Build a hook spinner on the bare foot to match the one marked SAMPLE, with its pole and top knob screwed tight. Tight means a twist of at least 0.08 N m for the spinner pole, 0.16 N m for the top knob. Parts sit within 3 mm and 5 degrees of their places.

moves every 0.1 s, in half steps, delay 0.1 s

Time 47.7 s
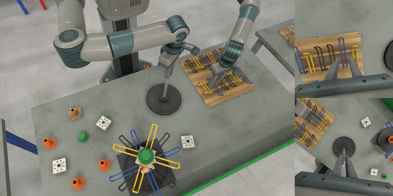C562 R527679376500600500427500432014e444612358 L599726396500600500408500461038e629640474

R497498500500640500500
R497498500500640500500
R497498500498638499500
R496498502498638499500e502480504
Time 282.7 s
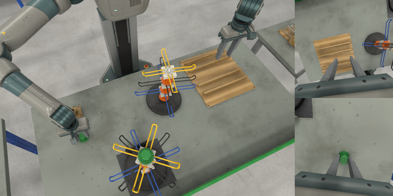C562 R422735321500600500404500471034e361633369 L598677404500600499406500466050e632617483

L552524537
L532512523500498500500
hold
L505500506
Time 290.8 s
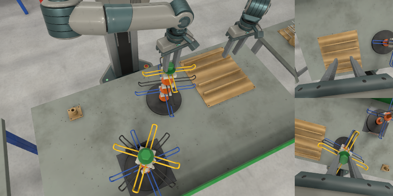C562 R527664376500600500406500466034e443588364 L606681409500600500406499465050e633619490

R498500503500556500500
R498500503500550500500
R498500503500546500500
R498500503500550500500
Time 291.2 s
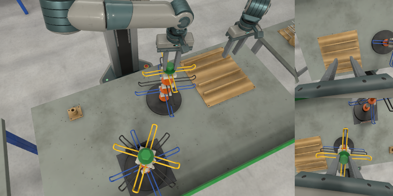C562 R527664376500600500400500498034e444586365 L606681409500600500406500465050e633619490

R498500503498576499500e505480511
R498500503498606499500
R498500503498628499500e508462520
R498500503500636500500
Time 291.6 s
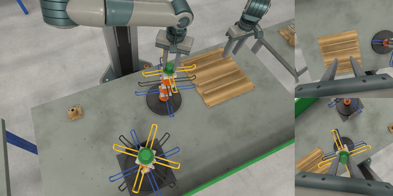C562 R527664376500600500415500552034e444581368 L606681409500600500406500465050e633619490

R499500502500638500500e511458525
R499500502498638499500
R499500502498638499500
R499500502498638499500e515456533
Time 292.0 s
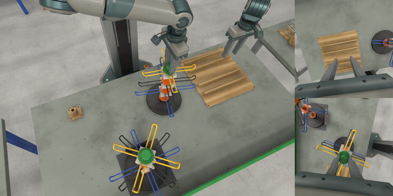C562 R527664376500600500481500598034e445573372 L606681409500600500406500465050e633619490

R499500502498638499500
R499500502498638499500
R499500502498638499500e526454543
R499500502500638500500
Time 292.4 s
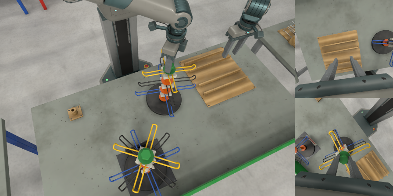C562 R527665376500600500559500580034e448565379 L606681409500600500406500465050e633619490

R499500502500638500500
R497500500500638500500e536456556
R497500500500640500500
R497500500499640502500
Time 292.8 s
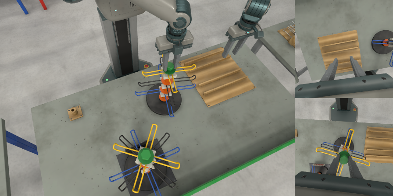C562 R527665376500600500600500510034e453556388 L606681409500600500406500465050e633619490

R497500500499638502500
R497500500499634502500
R497500500499618502500e530486534
R497500500499596502500e511502505
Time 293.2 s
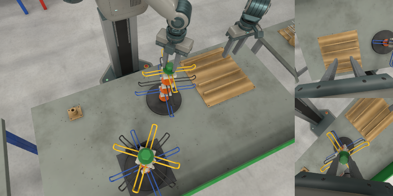C562 R528665376500600500576500435034e459550398 L606681409500600500406499465050e633619490

R496500499500560500500
R496500499500530500500
hold
hold
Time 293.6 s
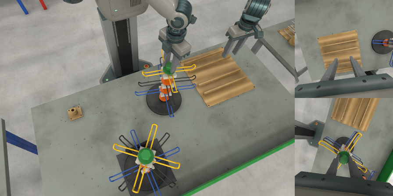C562 R528665376500600500556500417034e459551398 L606681409500600500406500465050e633619490

hold
hold
R496500502500482500511e491516474
R496502502500462500500e477532449
R496500502500426500500e463552422
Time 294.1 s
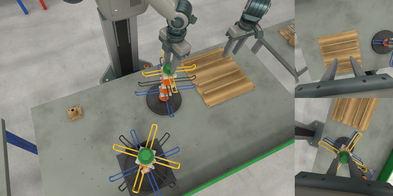C562 R527665376500600500560500420045e457552395 L606681409500600500406499465050e633619490

R496498499500394500500
R498498499500372500500
R498498499500364500500
R499498502500362500500
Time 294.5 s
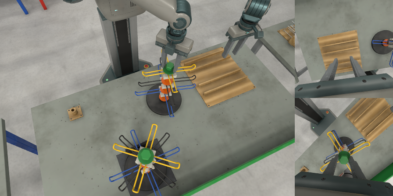C562 R527665376500600500596500471045e450561382 L605681409500600500406500465050e633619490

R497498500500362500500
R497498500500362500500
R497498500501362498500
R496498502501364498500e487550463
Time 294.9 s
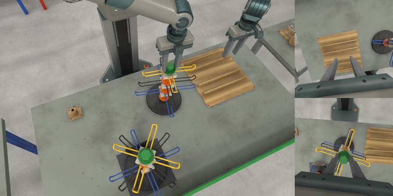C562 R528665376499600500586501551045e447571374 L606681409500600500406499465050e633619490

R496500502501364498500
R496498502500362500500
R496498502500362500500
R497498500500362500500e496546475
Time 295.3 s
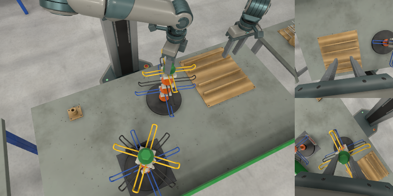C562 R527665376500600500520500598045e444579369 L606681409500600500406499465050e633619490

R497500500500362500500
R499500502500362500500
R498500503500362500500e501544481
R496498502500362500500
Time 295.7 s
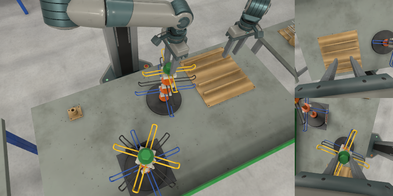C562 R527665376500600500441500581045e444586365 L606681409500600500406499465050e633619490

R497498500500364500500
R497498500500374500500e502536487
R497498500500396500494
R496498502500446500500
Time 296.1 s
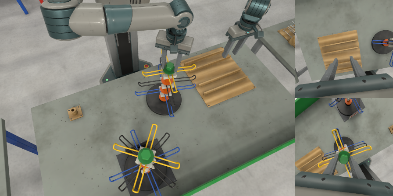C562 R527665376500600500401500515045e443592363 L606681409500600500406499465050e633619490

R496498502500500500494
R496500502500560500500
R499500502500602500494e505474511
R499500502500628500500
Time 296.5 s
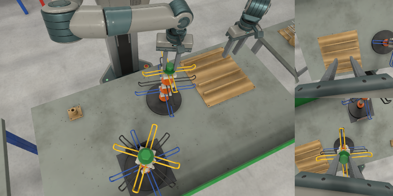C562 R527665376500600500402500520034e443590363 L606681409500600500406500465050e633619490

R499500502500636500494
R497500500500638500500
R497500500500638500500e506462519
R497500500500638500500
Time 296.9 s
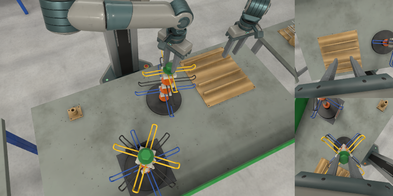C562 R527665376500600500447500585034e444584366 L606681409500600500406500465050e633619490

R496500502500640500500
R496500502500640500500
R499500502500638500500e513458527
R499500502500638500500
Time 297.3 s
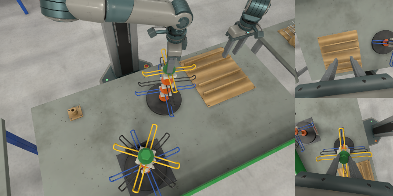C562 R527665376500600500527500596034e445576370 L606681409500600500406499465050e633619490

R499500502500638500500
R497500500500638500500
R497500500500638500500e519456538
R497500500498638499500
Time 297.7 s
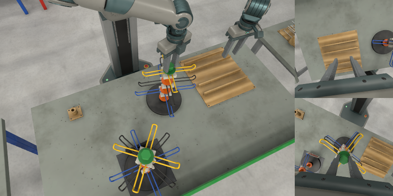C562 R527665376500600500589500545034e447568376 L606681409500600500406500465050e633619490

R498500503498640499500
R497500500500640500500
R497500500500638500500
R497500500500638500500
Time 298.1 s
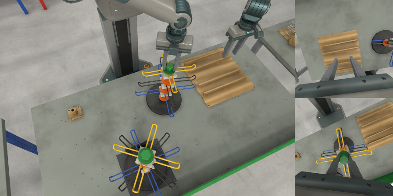C562 R527665376500600500593500464034e451560384 L606681409500600500406500465050e633619490

R498500503500638500500
R497500500500636500500
R497500500500626500500
R497500500499588502500
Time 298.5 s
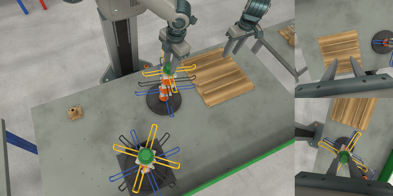C562 R527665376500600500537500407034e456553394 L606681409500600500406500465050e633619490

R497500500499546502500
hold
hold
hold
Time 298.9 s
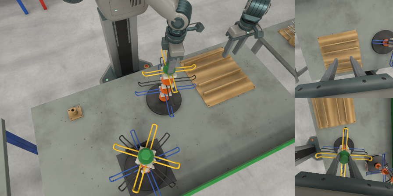C562 R527665376500600500508500400034e458551397 L606681409500600500406499465050e633619490

hold
R496500502500484500511
R496500502500462500500
R496500502500426500500
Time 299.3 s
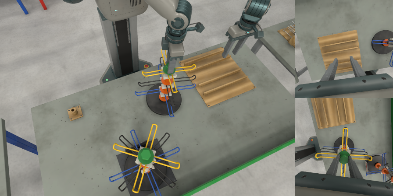C562 R527665376500600500512500401045e458552396 L606681409500600500406499465050e633619490

R497498500500394500500
R497496500500372500500e464552427
R497498500498364499500
R497498500498362499500
